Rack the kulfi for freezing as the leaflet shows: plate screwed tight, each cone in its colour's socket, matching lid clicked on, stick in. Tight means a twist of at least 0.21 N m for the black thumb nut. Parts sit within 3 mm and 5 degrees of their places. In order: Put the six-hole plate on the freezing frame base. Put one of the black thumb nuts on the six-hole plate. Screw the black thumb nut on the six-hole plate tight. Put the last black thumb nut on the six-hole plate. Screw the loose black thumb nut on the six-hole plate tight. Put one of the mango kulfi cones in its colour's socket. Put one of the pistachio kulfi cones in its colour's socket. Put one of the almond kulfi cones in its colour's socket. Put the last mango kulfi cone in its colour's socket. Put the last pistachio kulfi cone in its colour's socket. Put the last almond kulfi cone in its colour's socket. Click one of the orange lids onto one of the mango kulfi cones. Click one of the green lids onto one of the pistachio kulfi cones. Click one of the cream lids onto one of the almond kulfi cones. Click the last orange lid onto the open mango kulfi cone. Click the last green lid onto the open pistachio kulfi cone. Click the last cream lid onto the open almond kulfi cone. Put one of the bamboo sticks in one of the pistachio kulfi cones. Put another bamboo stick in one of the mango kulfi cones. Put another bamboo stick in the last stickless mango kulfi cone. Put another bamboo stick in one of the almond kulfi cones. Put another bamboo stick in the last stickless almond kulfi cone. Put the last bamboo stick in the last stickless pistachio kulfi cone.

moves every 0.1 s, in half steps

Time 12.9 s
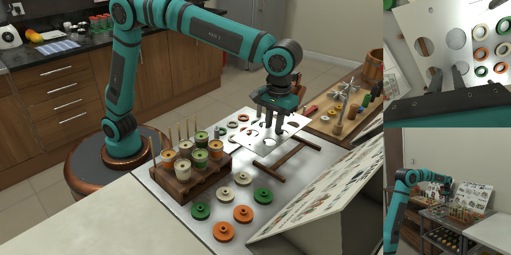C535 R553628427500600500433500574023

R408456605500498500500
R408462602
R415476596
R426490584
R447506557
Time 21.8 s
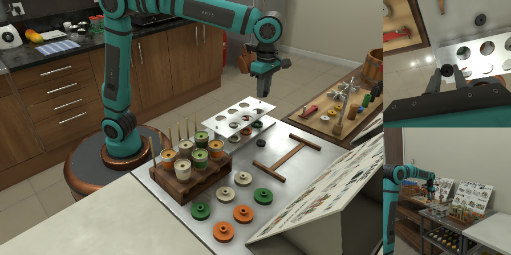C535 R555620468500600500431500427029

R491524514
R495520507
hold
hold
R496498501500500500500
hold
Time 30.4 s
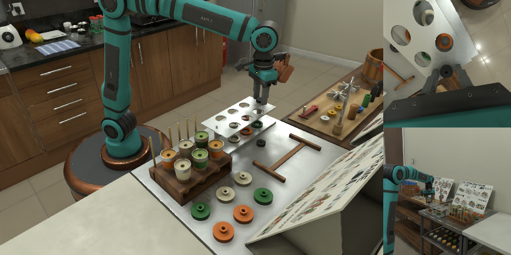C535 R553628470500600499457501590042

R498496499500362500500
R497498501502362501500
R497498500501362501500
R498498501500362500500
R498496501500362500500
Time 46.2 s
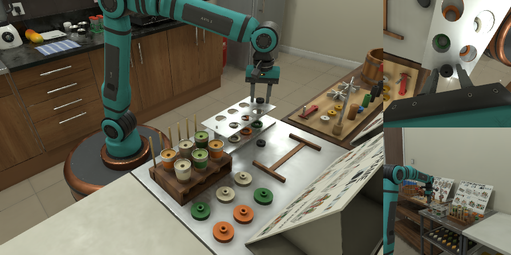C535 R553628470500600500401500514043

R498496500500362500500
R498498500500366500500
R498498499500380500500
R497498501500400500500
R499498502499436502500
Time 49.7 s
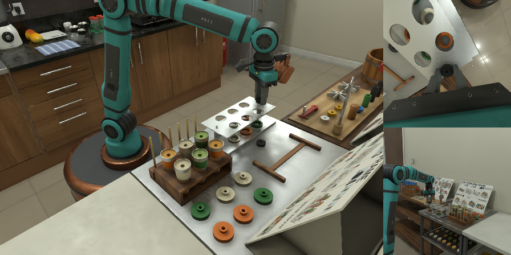C535 R554628470501600500473500596029

R494496500499586502500
R494496501500588502500
R494496500500588502500
R494496501500588502500
R494496501500586502500
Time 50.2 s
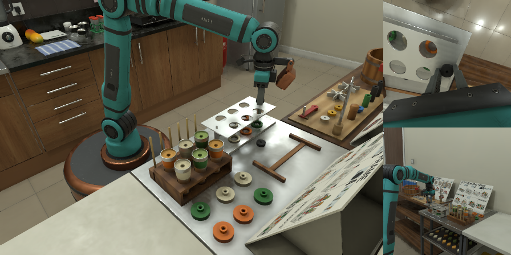C535 R554628470501600500537500593029

R494496500501586502500
R494494501500588500500
R494494502500584500500
R494494503501568501500
R495494503502550501500
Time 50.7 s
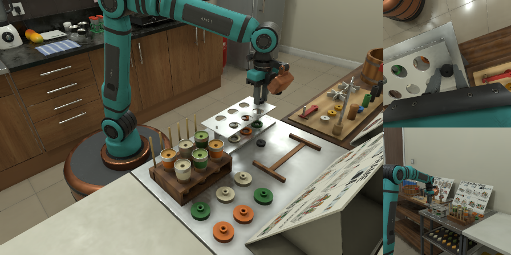C535 R553628469501600499584500555029

R493494503502536501500
R495494502502530501500
R495494502502530501500
R495494502500530500500
R495494502500530500500
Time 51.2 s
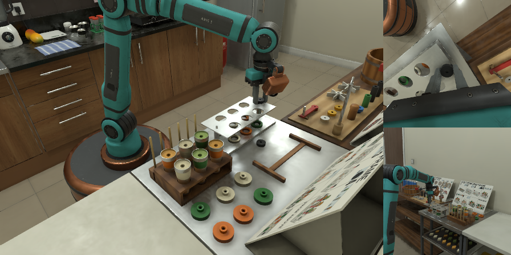C535 R553628470500600500595500533029

R495494502500528500500
R495494503502528501500
R495494503502528500500
R495494503502530500500
R496494501500530500500
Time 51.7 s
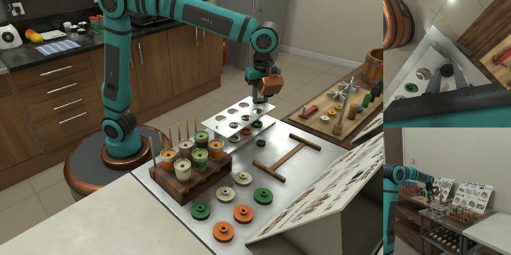C535 R553628469500600500599500512029

R496494502500530500500
R496494502500528500500
R496494502500528500500
R496494502500528500500
R496494502500530500500
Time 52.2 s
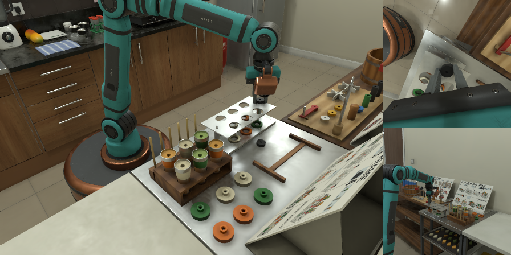C535 R553628469500600500600500490029

R496494502502532500500
R496494503502548500500
R496494503502566500500
R497494503500580500500
R499494503500586500500
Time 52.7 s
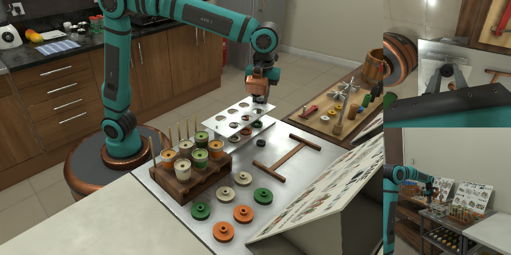C535 R553628470500600500588500453029

R498494501500588500500
R498494501500588500500
R499494501500586500500
R499494502501582498500
R499494502501562498500
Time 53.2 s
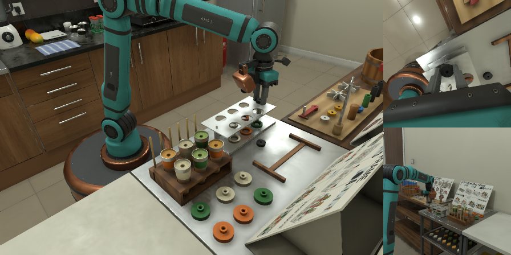C535 R553628470500600500542500409029

R499494502500542500500
R499494502500526500500
R500494500500520500500
R500494500500516498500
R500494500500516498500
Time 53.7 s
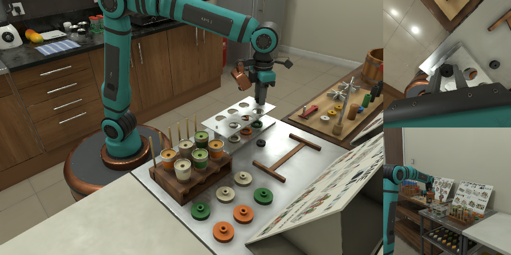C535 R553628470500600500519500402029

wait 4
R498498500500500500500
hold
hold
hold
R498498500500500500515
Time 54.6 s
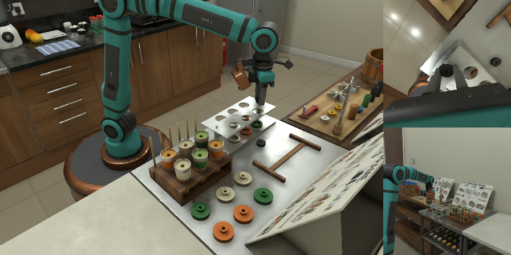C535 R553628470500600500514500401029

R498498500500500500513
hold
hold
R498496502500490500500
R500496502500466500500
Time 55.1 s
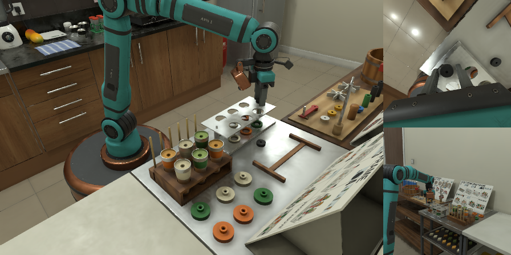C535 R553628470500600500515500401042

R500494500500434498500
R500496500500404500500
R498496499500384500500
R497498501500374500500
R497498500500370500500
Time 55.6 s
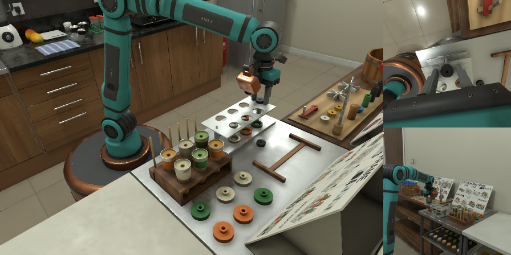C535 R553628470500600500575500434042

R497496500500368500500
R498496501499374498500
R498498501499392498500
R498498500500418498500
R498498500500452500500
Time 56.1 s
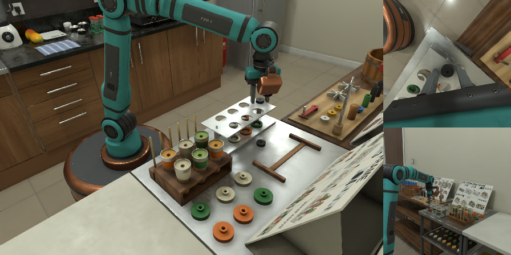C535 R553628470500600500599500514042

R498498500500478500460
R498498500500494500460
R498496500500500500460
hold
hold
hold
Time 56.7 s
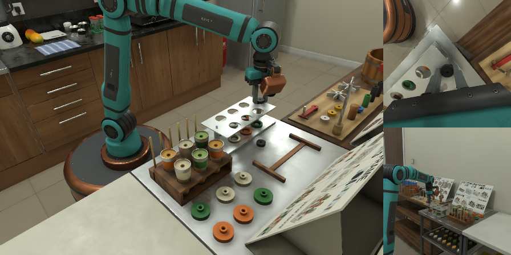C535 R553628470500600500597500524029

R498496501500516500500
R498496501500532500500
R498496502500552500500
R496496499500564500500
R496496500500572500500
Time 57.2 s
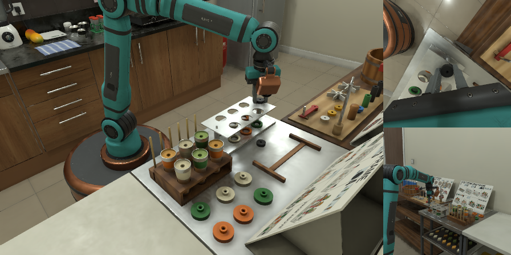C535 R553628470500600500600500498029

R496496500500576500500
R498496500500576500500
R498496500500576500500
R498496501500576500500
R497496499500576500500
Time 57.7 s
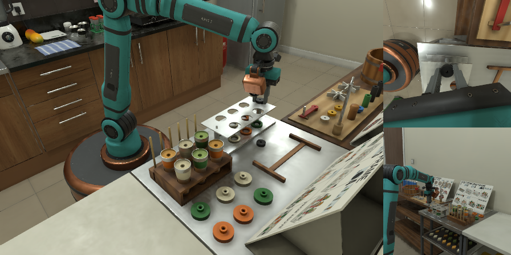C535 R553628470500600500583500444029

R497496499500578500500
R497496500500574500500
R497496500500560500500
R497498500500476500500
hold
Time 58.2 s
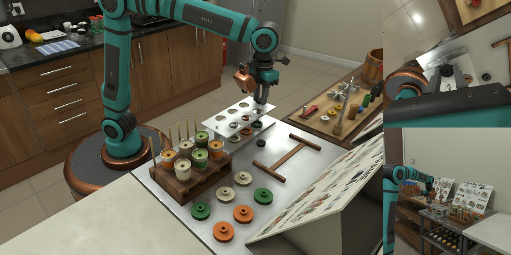C535 R553628470500600500554500416029

hold
hold
hold
R499498501500518500500
R499498501500536500500
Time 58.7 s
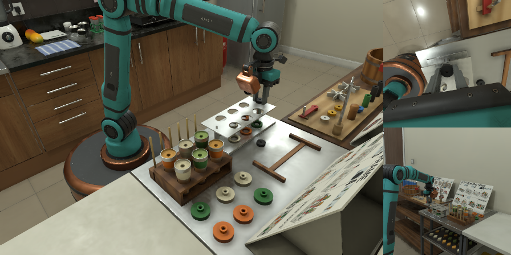C535 R553628470500600500566500425029

R499498502500552500500
R500498500500552500500
R500498500500538500500
R498498499
hold
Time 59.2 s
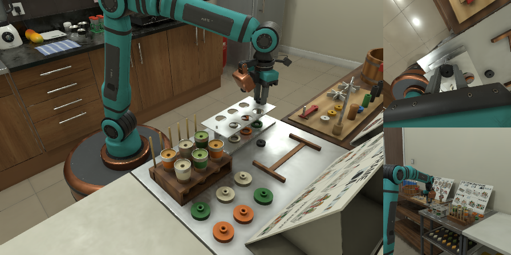C535 R553628470500600500541500409029

hold
hold
R498498499500514500500
R498498499500524500500
R498498499501532498500
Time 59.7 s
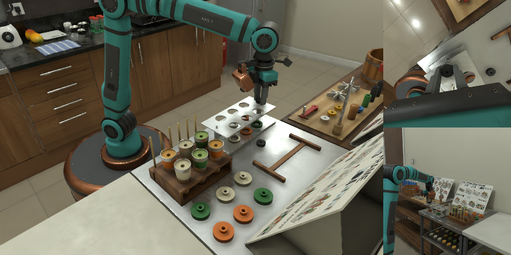C535 R553628470499600500535500406029

R498498499499532497500
hold
R498498499500512500500
hold
hold
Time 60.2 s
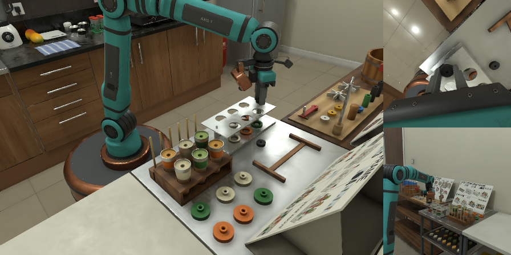C535 R553628470500600500522500402029

hold
R500498500500512500500
R500498500500522500500
R500498500500530500500
R498498500498530500500
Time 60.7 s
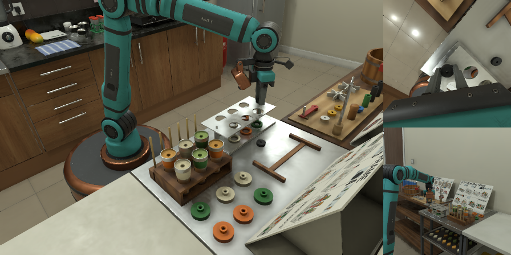C535 R553628470500600500510500401029

R498498500500524500500
hold
R498496500500506500500
hold
hold
R498496500500512498500
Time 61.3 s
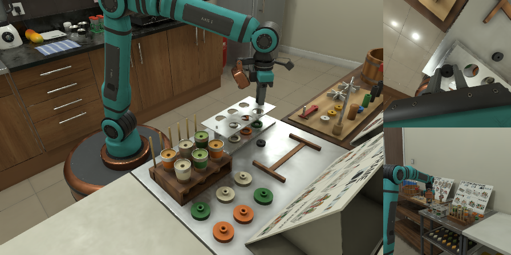C535 R553628470500600500503500400029

R498496500500522498500
R498496500500530500500
R498496500500532500500
R498498500500524500500
hold
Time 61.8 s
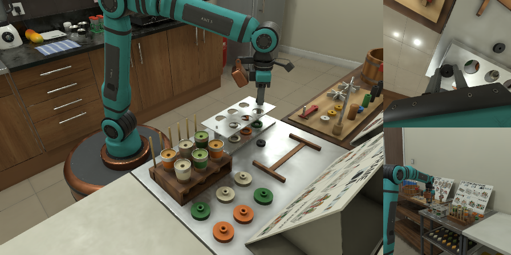C535 R553628470500600500484500401029

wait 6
R498500498
hold
hold
R498500500500500500514
hold
hold
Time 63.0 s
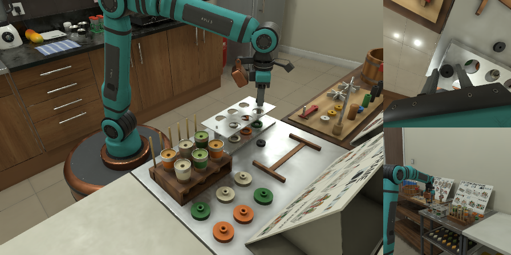C535 R553629470500600500483500401043

hold
R498496500500486500500
R498496500500462500500
R498496500500432500500
R498498500500404500500
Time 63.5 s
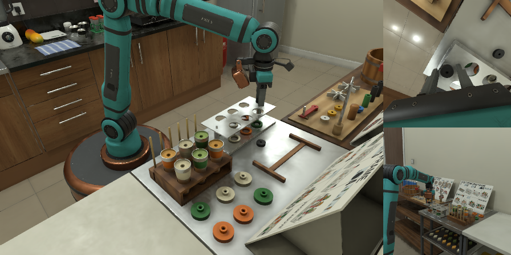C535 R553628470500600500502500400043

R498498500500386500500
R498498500500376500500
R498498499498374499500
R497496501498374499500
R497496500500374500500
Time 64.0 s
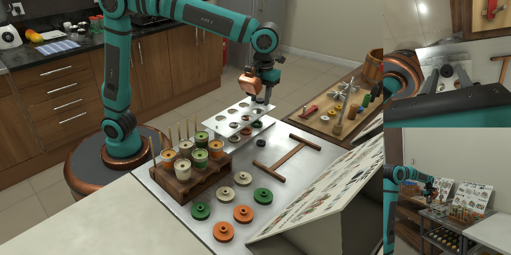C535 R553629470500600500580500440043

R497496500500374500500
R498498501500384500500
R498498501500400500500
R498498500500428500500
R498498500500458498500
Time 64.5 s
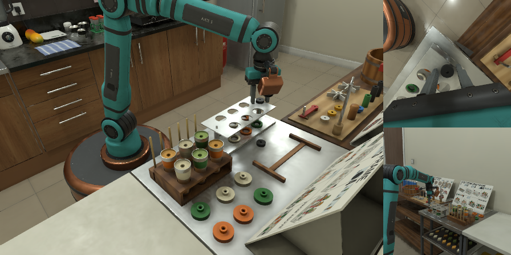C535 R553628470500600500599500516043

R498498500500484498460
R498496500500496500460
R498498500500500500467
hold
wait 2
R498498500500516500500
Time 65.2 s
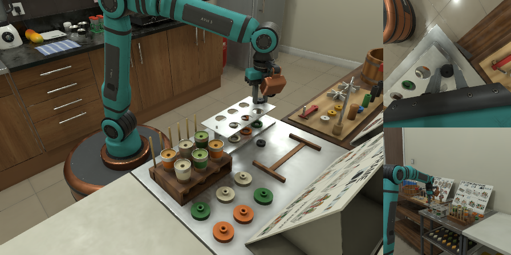C535 R553628470500600500597500524029

R498498500500532500500
R498498500500554500500
R498498502500564500500
R498498500500490500500
hold
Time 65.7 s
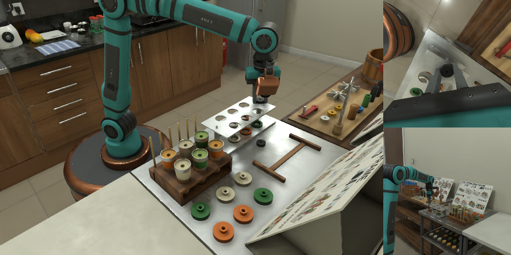C535 R553629470500600500600500505029

hold
hold
hold
R498498502500516500500
R498498502500534500500
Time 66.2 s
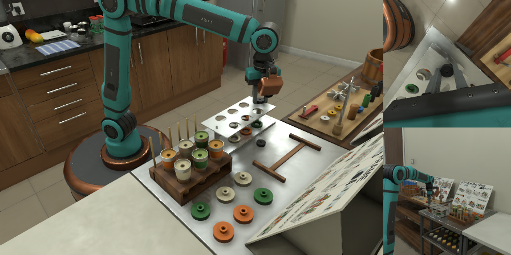C535 R553629470500600500600500509029

R498498502500550500500
R498498500500554500500
R498498500500540500500
hold
hold
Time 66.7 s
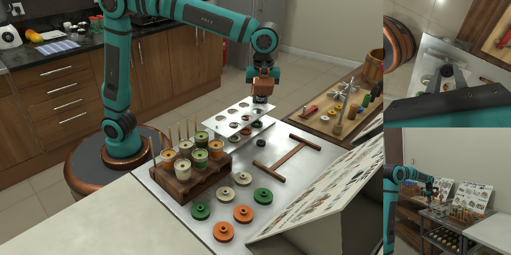C535 R553629470500600500598500481029

hold
hold
R498496500500512500500
R498496500500522500500
R498496500500530500500
R498496500500532498500
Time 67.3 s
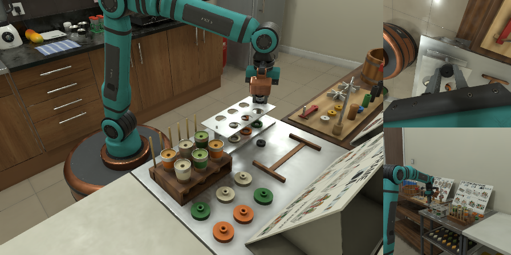C535 R553629470500600500595500470029

R500496500499524498500
hold
R500498500500506500500
hold
hold
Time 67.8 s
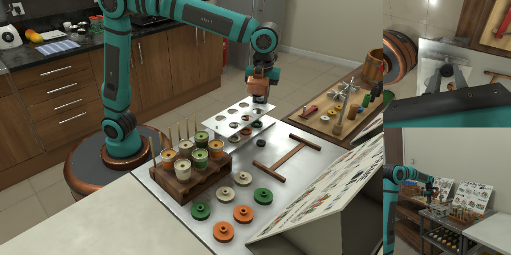C535 R553629470500600500593500463029

R500498500500512500500
R500498500500522500500
R500498500500530500500
R500498500500532500500
R500498500499524498500
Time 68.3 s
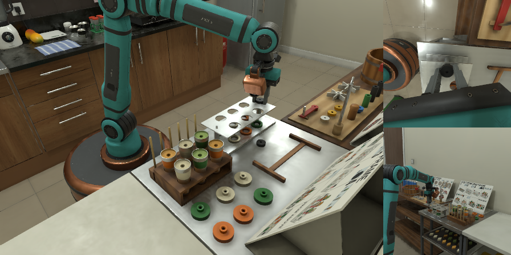C535 R553629470499600500585500448029

hold
hold
hold
hold
R500496500502512499500
R500496500502522499500
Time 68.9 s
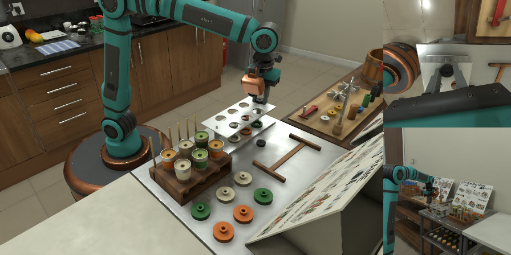C535 R553629469500600500582500442029

R500496500502530499500
R501496502499530498500
R501496502499522498500
hold
hold
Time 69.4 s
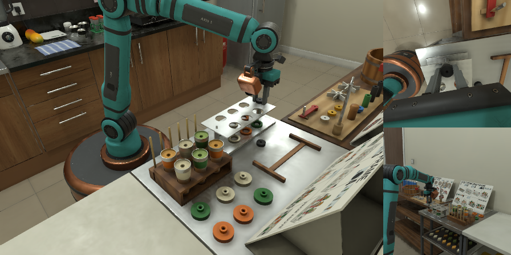C535 R553629470500600500572500431029

hold
R499498501500500500500
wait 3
R499498501500500500514
hold
hold
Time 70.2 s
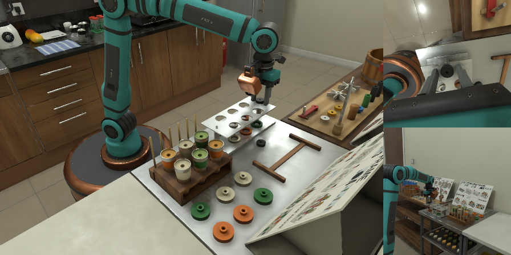C535 R553629470500600500572500431043

hold
R497496500
R497486500
R497474500500498500500
R499458496
R497446489499496499500
R496448479500474500500
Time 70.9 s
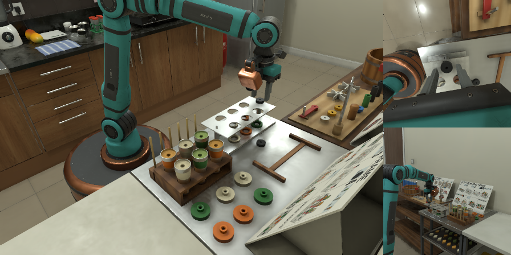C535 R553623469500600500573500432043

R493460469500444500500
R493478456500418500500
R492490447500406500500
R491496441500402500500
R491500439500400500500
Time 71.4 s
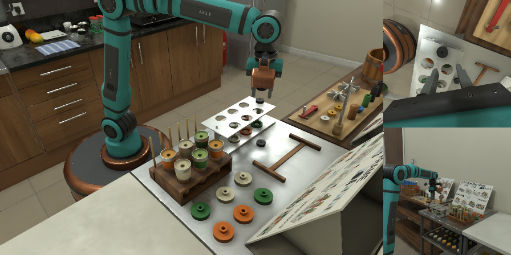C535 R552618460500600500598500481043

R490502439500400500500
R491502438500400500500
R491502439500400500500
R492502438500400500500
R490502439500400500500
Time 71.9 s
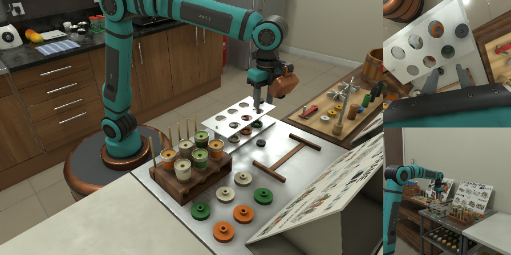C535 R550619446500600500585500553043

R490502437498400499504
R491504440498400499500
R492506444499400498497
R493520450500412500500
R493536457500430500500
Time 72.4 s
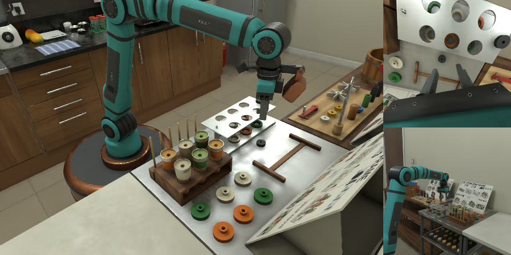C535 R549621433500600500527500596044

R496562470500456500500
R497580484500478500500
R497576494
R498558500
R498532500
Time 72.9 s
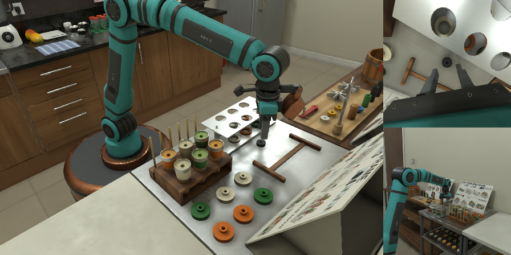C535 R548635429500600500507500600044

hold
hold
R498498502
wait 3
R498504500
R496514500
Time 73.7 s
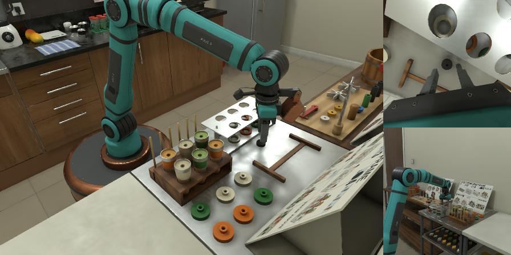C535 R548638429500600500507500600044

R496526500
R496534502500502500500
R498534502
R498526502
R498514502
